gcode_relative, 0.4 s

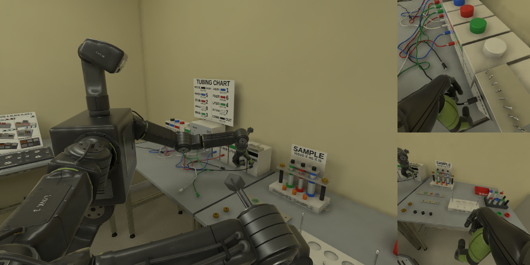R 426 -374 1068, -11 42 -90, 97 26 0, 17, tips 17 24 107, 17 69 107, 6 43 74, -10 40 66, -21 39 60. L 664 351 917, 56 -11 -82, 47 -78 42, 17, tips 17 -25 107, 17 -70 107, 6 -43 73, -10 -40 62, -22 -39 57. Base. Camera 236 -713 1445, 14 95 -28, 99 -15 -1

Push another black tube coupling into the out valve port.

T1 G91 G1 X-0.3 Y0.3 Z0.2 A0.0 B0.0 C0.0 S17.0
T2 G91 G1 X-10.1 Y-2.2 Z5.2 A0.6 B-0.8 C-0.2 S16.9
T2 M100 (ring) 0.1 0.5 2.5
T2 M100 (little) -0.2 -0.1 2.0
